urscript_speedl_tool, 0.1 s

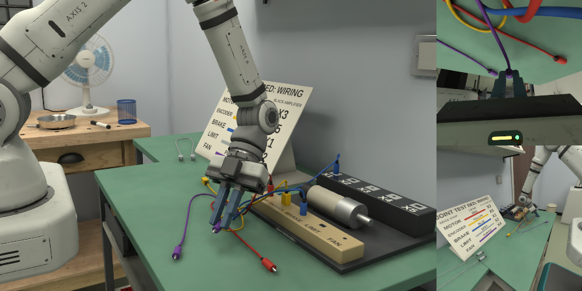R 7 319 654, -34 78 -52, 86 4 -51, 12. Base. Camera 372, 0 26 97, 100 -1 0

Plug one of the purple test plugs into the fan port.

speedl(in_tool([-0.012, 0.113, -0.098, 0.62, 0.90, -0.12]), a=5)
rq_move(255)
set_base([0.000, 0.000, 0.00])
